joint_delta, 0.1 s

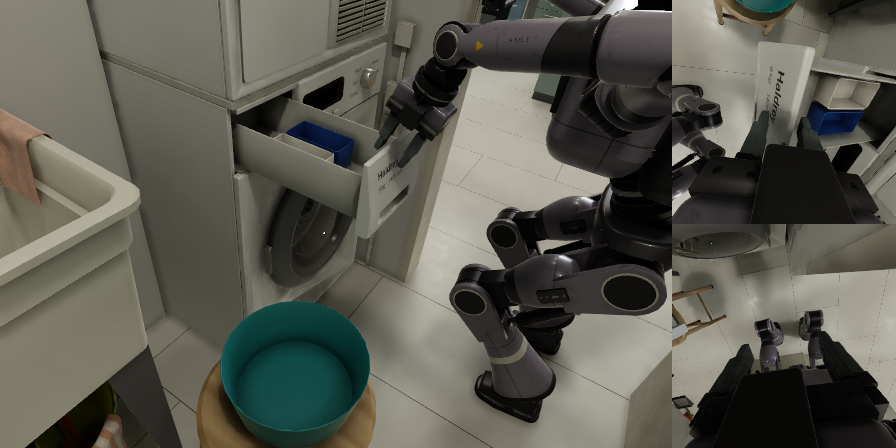R joints 105 7 -70 94 -72 110 -87, 341 0 938, 0 0 -100, 0 -100 0, 94. L joints 25 123 -28 127 108 -55 112, 343 433 838, 35 0 -94, 94 0 35, 42. Torso joints 178. Camera 80 1076 1218, 38 -68 -63, -83 -55 8

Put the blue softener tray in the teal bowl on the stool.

L505503498500503499497500
